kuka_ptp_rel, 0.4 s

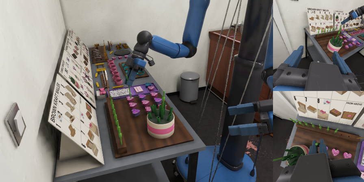R joints -4 7 112 6 -85 -3, 577 -158 224, 54 14 -83, 17 -98 -6, 11. L joints 48 3 102 72 -103 -78, 461 333 256, 60 -72 -35, -77 -64 0, 94. Torso joints 832. Base. Camera 957 647 660, -41 -78 -48, -87 49 -6

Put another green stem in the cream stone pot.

R: PTP_REL {A1 -5.72, A2 -0.55, A3 5.38, A4 3.30, A5 -4.56, A6 -1.75}
R: GRIP(8.1)
L: PTP_REL {A1 -0.05, A2 0.02, A3 -0.04, A4 -0.03, A5 0.04, A6 0.01}
